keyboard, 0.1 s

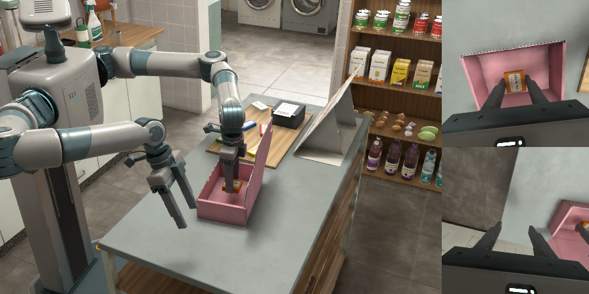R -104 812 972, 33 94 -10, 29 0 96, 75. L 24 920 1256, 0 100 1, 29 -1 96, 54. Base. Camera 992, -1 52 85, 100 1 0

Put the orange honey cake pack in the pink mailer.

L> f9 x10
